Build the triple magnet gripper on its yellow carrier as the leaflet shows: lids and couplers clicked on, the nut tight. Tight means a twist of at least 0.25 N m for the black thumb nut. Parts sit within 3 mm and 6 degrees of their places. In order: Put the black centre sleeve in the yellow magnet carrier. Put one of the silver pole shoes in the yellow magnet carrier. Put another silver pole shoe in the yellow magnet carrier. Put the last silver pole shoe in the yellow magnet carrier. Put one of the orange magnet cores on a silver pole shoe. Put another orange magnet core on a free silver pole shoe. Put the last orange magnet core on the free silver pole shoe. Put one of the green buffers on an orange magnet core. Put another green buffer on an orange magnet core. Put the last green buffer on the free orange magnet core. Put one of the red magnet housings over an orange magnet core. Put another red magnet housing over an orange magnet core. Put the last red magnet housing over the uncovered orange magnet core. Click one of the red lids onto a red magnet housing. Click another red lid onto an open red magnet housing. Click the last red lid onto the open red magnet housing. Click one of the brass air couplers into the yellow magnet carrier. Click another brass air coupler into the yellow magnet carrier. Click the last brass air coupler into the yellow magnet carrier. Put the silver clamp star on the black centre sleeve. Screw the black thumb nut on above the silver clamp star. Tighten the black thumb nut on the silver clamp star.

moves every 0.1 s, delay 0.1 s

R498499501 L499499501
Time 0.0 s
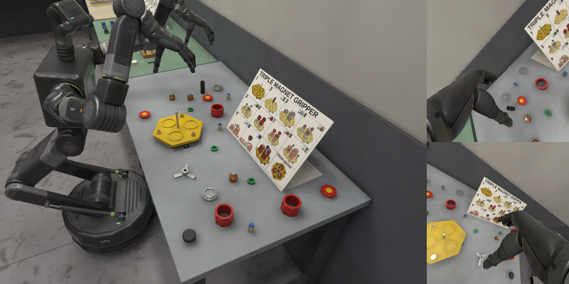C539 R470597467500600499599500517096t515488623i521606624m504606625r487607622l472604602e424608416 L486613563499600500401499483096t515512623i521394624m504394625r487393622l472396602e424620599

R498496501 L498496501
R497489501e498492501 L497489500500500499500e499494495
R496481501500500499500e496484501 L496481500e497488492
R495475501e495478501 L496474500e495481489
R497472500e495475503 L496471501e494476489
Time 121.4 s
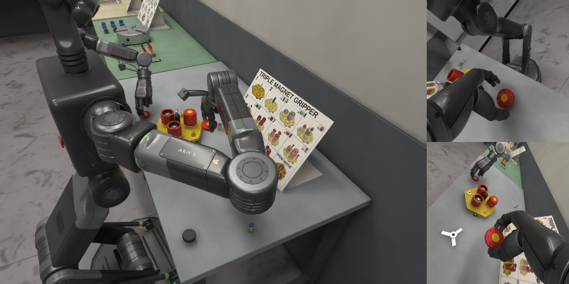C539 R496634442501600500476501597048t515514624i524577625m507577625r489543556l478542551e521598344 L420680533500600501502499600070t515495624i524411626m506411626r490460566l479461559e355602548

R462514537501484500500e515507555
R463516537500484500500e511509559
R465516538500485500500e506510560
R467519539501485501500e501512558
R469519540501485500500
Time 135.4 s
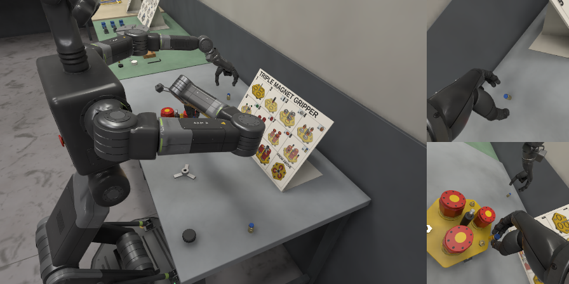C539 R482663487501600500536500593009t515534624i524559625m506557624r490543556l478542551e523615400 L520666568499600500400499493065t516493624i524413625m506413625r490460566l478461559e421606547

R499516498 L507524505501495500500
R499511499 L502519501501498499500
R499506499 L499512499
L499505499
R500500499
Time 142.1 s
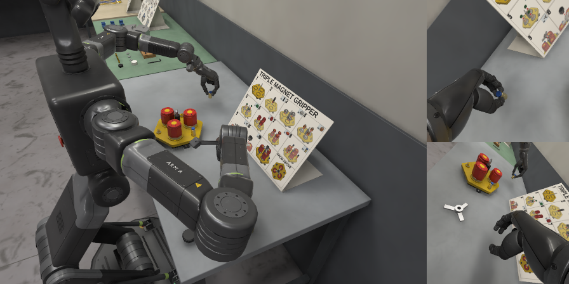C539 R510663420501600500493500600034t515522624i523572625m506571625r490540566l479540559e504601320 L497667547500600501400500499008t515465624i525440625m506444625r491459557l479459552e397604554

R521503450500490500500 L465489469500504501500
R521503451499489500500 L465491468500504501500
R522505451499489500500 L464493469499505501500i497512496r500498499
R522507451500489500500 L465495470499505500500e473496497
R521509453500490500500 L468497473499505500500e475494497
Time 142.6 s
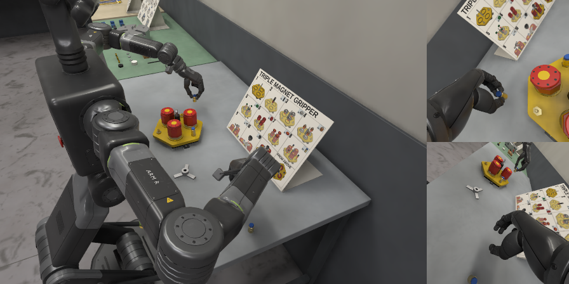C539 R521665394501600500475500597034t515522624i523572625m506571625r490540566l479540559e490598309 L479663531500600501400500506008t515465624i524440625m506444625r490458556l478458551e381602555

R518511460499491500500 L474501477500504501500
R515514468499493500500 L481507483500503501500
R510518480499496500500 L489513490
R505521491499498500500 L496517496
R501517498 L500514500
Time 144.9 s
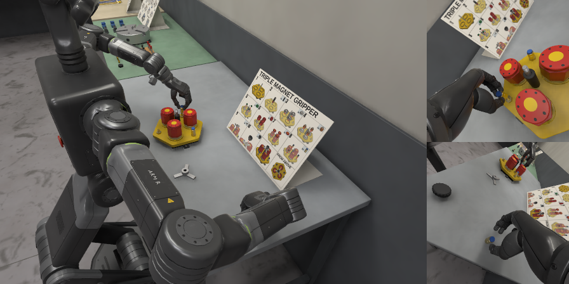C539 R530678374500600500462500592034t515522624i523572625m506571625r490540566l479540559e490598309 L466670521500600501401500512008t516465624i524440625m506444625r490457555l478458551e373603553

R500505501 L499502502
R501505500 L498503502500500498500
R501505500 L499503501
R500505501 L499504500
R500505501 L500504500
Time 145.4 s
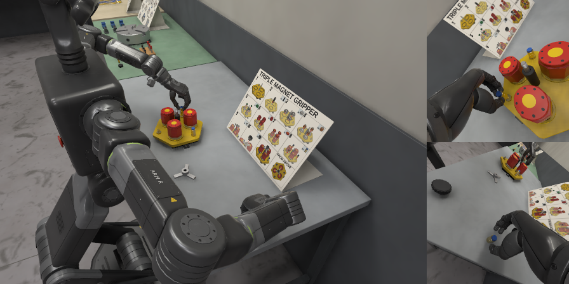C539 R530681374500600500462500592034t515522624i523572625m506571625r490540566l479540559e491598309 L466672522504600500401504512008t516465624i524440625m506444625r490457555l478458551e370604553

R500505501 L500505501
R500505501 L500504501
R500505500 L500505501t501482494i498514495m500507497
R500505500 L500505501
L500505501
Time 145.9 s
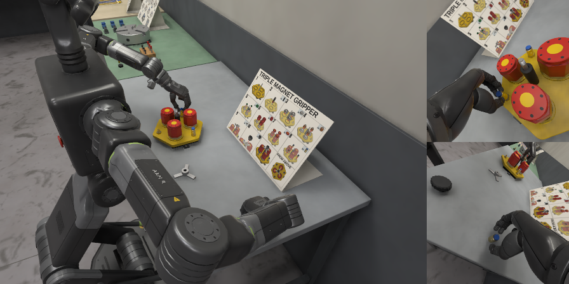C539 R530684374500600500461500592034t515522624i523572625m506571625r490540566l479540559e492599310 L466674522504600500401504512008t515465624i524440625m506444625r490457555l478458551e371605553

L500504501
L500505501
L500506501
L500508501
L500509501
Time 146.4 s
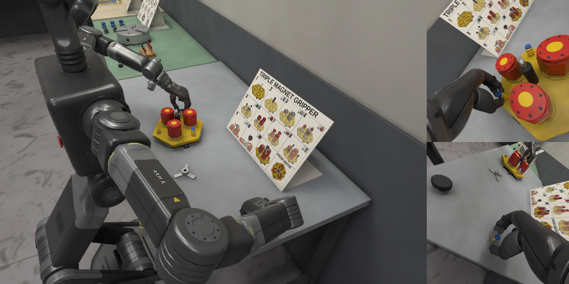C539 R530684374501600500461500592034t515522624i523572625m506571625r490540566l479540559e492599310 L466675521504600501401504512008t515466624i525441625m506444625r490457555l478458551e371605553

L501500502500500500500
L500500502
hold
Lt503480493i496513495
hold
hold
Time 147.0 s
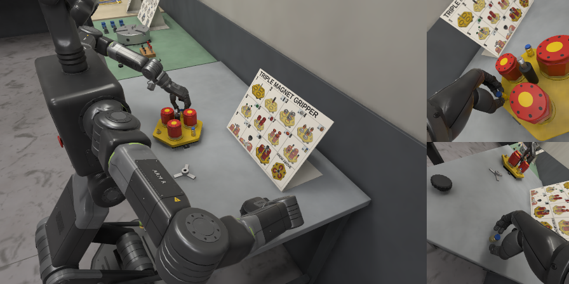C539 R530684374500600500461500592034t515522624i523572625m506571625r490540566l479540559e492599310 L466675521505600501401504513008t515466624i524441625m506444625r490457555l478458551e371605553

Rt500502500i500498500m500499500 L500500501500500501500t502484495i498511496m500505498
Rt500505500i500495500m500496500 Lt501494498i499504498m500502499
Lt500501500i501500500m500499500
Rt500504500i500495500m500496500 Lt500501500i500499500
Rt500504500i500495500m500496500 Lt500502500i500498500m500498500
Rt500504500i500495500m500496500 L500499501t500502500i499498500m500497500
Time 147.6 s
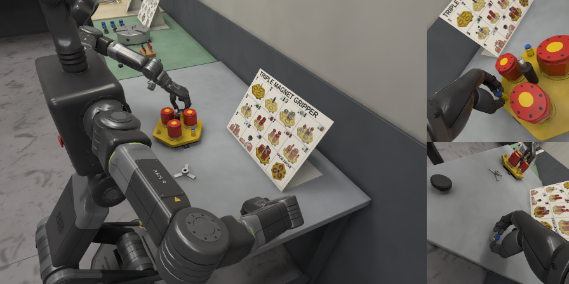C539 R530684374500600500461500592026t515526624i523567625m506567625r490540566l479540559e492599310 L466675521504600501401504513011t515468624i524440625m506443625r490457555l478458551e371605553

Rt499504500i500495500m500496500 L500498501t500505500i499495500m500493500r500501501l500500501
Rt499504500i500495500m500496500 L500495501t500510500i500490500m500486500r500502504l500501504
Rt500504500i500495500m500496500 L500490503499501500500t500514500i500486500m500483500l500501503
Rt500502500i500495500m501496500 L500484507499503500500t500510500i500490500m500488500r500501507l501502505
Rt500499500i500500499m501496501 L501479513500506501500r500501505l500501503
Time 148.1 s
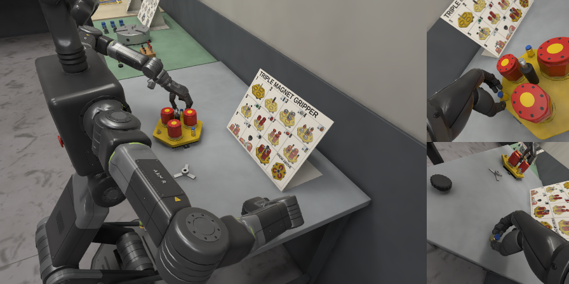C539 R530684375500600500461500592014t515532625i524560626m506561625r490540566l479540559e492599310 L466673522504600500401504513034t515478624i524429626m506429625r490459559l478459554e370604553

R500499501t500501499i500498499m501500500 L503476517500509501500r500500504l500500503
R499495502t501510497i499495498m499498498r500500499l500500499 L504475521500511502500r500500502l500500502
R497489504500499500500t502518495i499492498m499495497r500500497l500500497 L504476524500512502500r500500502
R491482513500496500500i499492498m499494497 L503478524500513502500
R483478523500492500500i498491497r500500497 L503480524500513502500l501500501
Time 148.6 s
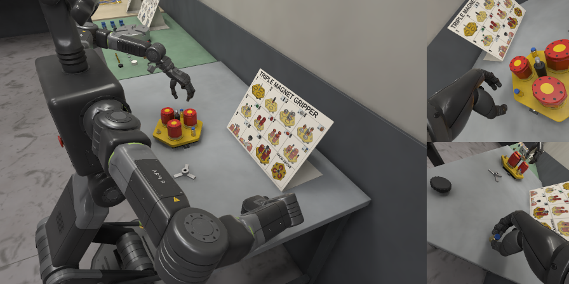C539 R530683375500600500461500592011t515532624i524558625m506559625r490540566l479540559e492599310 L467663530502600500404501526044t515483624i524424626m506424625r490459564l478460558e369600553

R475476533500489500500t502513496i498490497m500493497r500500497l501501498 L503483524501513501500r500500501
R469476539500487500500l501501498 L503486522500512501500
R466478543500486500500r500500497l501501498 L503491519500511500500l500501501
R467480544500486500500r500500497l500500498 L503496516500509500500
R467481544500486501500 L502503513500507500500
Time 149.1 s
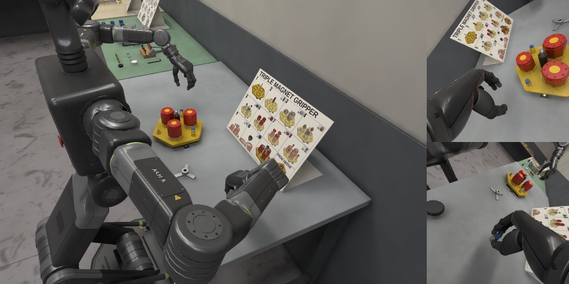C539 R516671392501600500444501583009t515534624i525558626m506559625r490540561l479541555e495599312 L469653542500600500413500549044t515483624i524424626m506424625r490460566l479461559e373599554

R467483543500486501500t502514495r500501497l500500498 L501507510500505500500
R466484544500486500500e530504530 L500508505
R465485544500486500500e532503536 L500505502
R466485544501486500500r499501499l500501499e532503543 L500502500
R465486545501485501500e532505549
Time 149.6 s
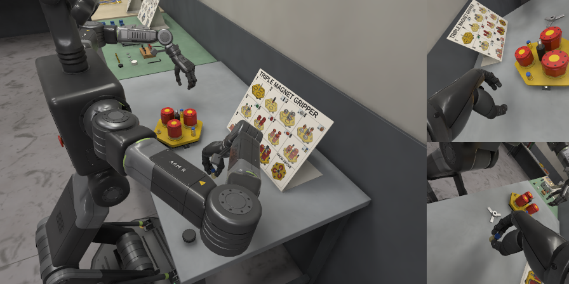C539 R499663415501600500425501566009t515534624i525558626m506559625r490541557l479541552e510602327 L470656547500600500417500555044t515483624i524424626m506424625r490460566l479461560e375600554

R466487544500486501500t502515495r500501499e530503556
R466488544500486500500t502516495i497490496r500502499e527502561
R467489543501486500500t503517494m499492496e521500563
R466489543501485500500t502515495i498491496m499493497l500500499e516500566
R466491543501485501500t503516495i498490496e510500569
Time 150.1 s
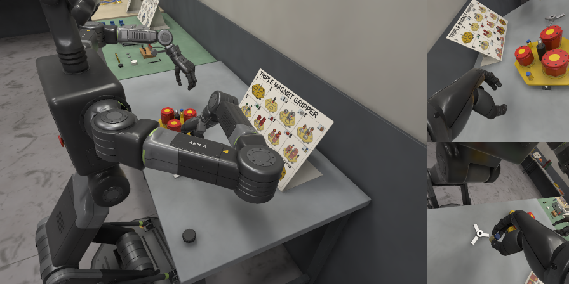C539 R482656438501600500410501544009t515534624i524558626m506558625r490543556l478542551e525603356 L470657547500600500417500555044t515483624i524424626m506424625r490460566l479461560e375600554

R466492544501485501500t503518494i498489496m500493497
R466494543500486500500t503520493m500492496
R465494543501486500500i497488496
R465496543501485500500e485500568
R465499543501485500500i497488495e480500565
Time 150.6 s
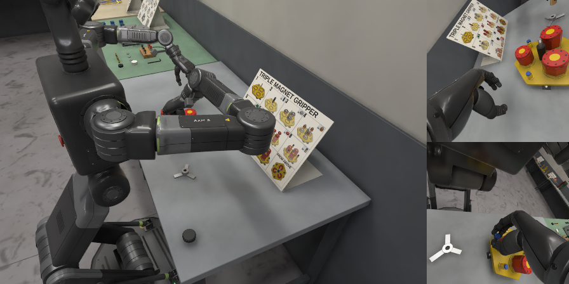C539 R465653461500600500402500519009t515534624i524558626m506558625r490543556l478542551e526604393 L470657547500600500417500555044t515483624i524424626m506424625r490460566l479461560e375600554

R465503544501485500500e474503564
R467508542500486500500e469507559
R469515539501487500500e466511552
R473523533501489500500e467515542
R483529520501493500500e476517526
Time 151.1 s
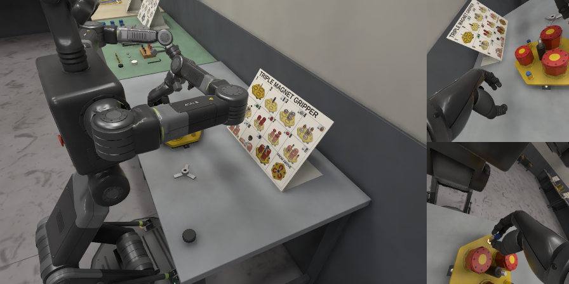C539 R448656484500600500400500493009t515534624i524557625m505558624r490543556l478542551e512606425 L470656547500600500417500555044t515483624i524424626m506424625r490460566l479461560e375600554

R492529508
R498522501
R500514499e496514500
R501506499
hold
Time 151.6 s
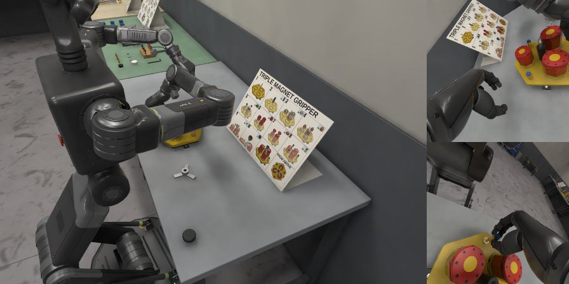C539 R443669490500600500401500487009t515534624i524557625m505558624r490543556l478542551e505614431 L470656547500600500417500555044t515483624i524424626m506424625r490460566l479461560e376600554

hold
hold
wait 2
R499499498
R499499497 L499498497
hold
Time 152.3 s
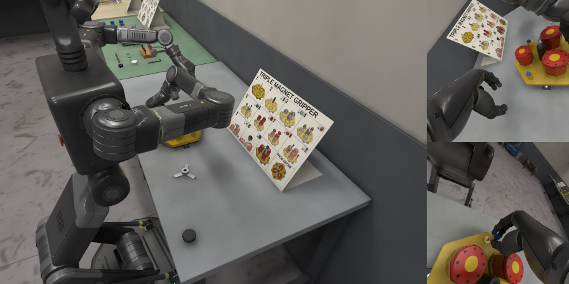C539 R443670490500600500401500487009t515534624i524557625m505558624r490543556l478542551e505615431 L470657547500600500417500555044t515483624i524424626m506424625r490460566l479461560e376600554

hold
R500499498t501520492
hold
hold
hold
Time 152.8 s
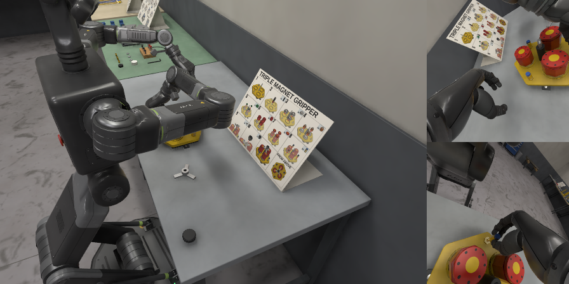C539 R443670489500600500401500487009t514534624i524557625m505558625r490543556l478542551e506615431 L469656547500600500417500555044t515483624i524424626m506424625r490460566l479461560e375600554

R500501499498500501500t502515495i498490496m500493497
R500502499497500501500t502513496i498491497m500494497
R500503499498499501500
R500503498499499501500
R500504498
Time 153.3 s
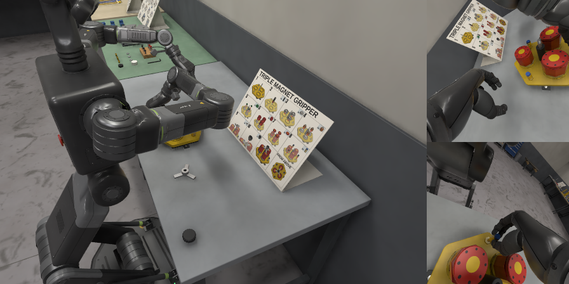C539 R443671489499600497401498486009t515534624i524557626m505558624r490543556l478542551e505616431 L469656547500600500417500555044t515483624i524424626m506424625r490460566l479461560e375600554

R500504498
R500504499
R500504499e497509500
R500504499e496513499
R500504499e496511499
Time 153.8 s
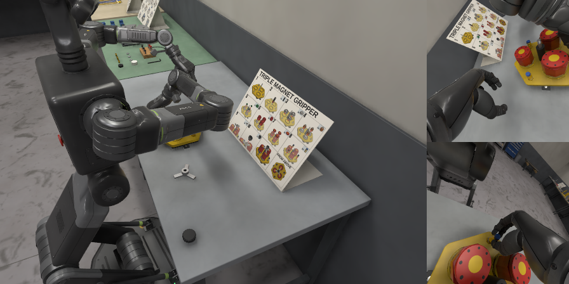C539 R443673489498600497401498486009t515534624i524557626m505558624r490543556l478542551e504619431 L469656546500600500417500555044t515483624i524424626m506424625r490460566l479461560e375600554

R500504499
R500505499
R500505499
R500505499t502516495i498490496
R500507499t502518494i498489496m500493498
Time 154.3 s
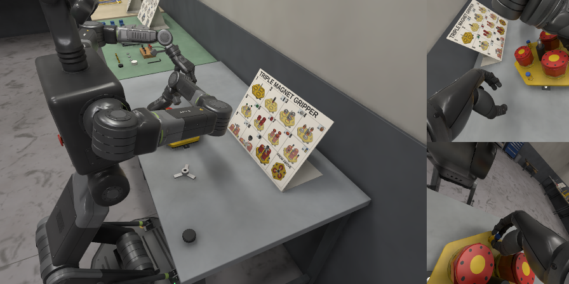C539 R443676489498600497401497486009t515534624i524557626m505558624r490543556l478542551e503623430 L469656546500600500417500555044t515483624i524424626m506424625r490460566l479461560e375600554

R500508499t502520493i497488495m500492497 L500499499
R500499499
hold
hold
hold
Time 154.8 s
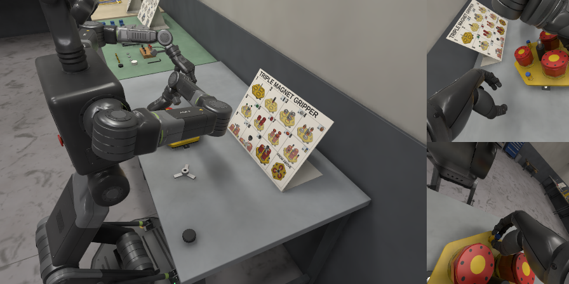C539 R443676489498600497401498486009t515534624i524557625m506558625r490543556l478542551e503623431 L469656546500600500417500555044t515483624i524424626m506424625r490460566l479461560e375600554

hold
hold
Rt502517494i498490496m500493497 L503495497500501500500
R500499499t501507498i499496499m500497499 L508492494500503500500
Rt500499500i500501500m500501500 L518490488500507500500
Rt500499500i500501500 L528491481500510500500
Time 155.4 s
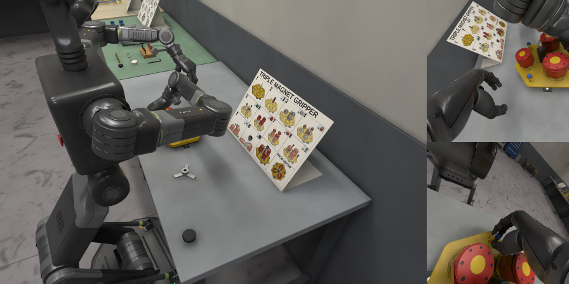C539 R443676489498600497401498486010t515533624i524558626m505558625r490543556l478542551e503623430 L472655545500600500418500558044t515483624i524424626m506424625r490460566l479461560e377600554

R500499499t500498500i500502500m500502500 L538492474500514500500
R500498499t500498500i500502500m500503500 L543495470500517500500
R500494499t500496500i499505500m500505500 L543497467501519500500e556501495
R500488499t500491500i500512499m500511500r500499502l500499501 L540499466501519500500e555501491
R500476498t500490500i500513499m500511500r500498506l501498505 L536499466500519499500e552503488
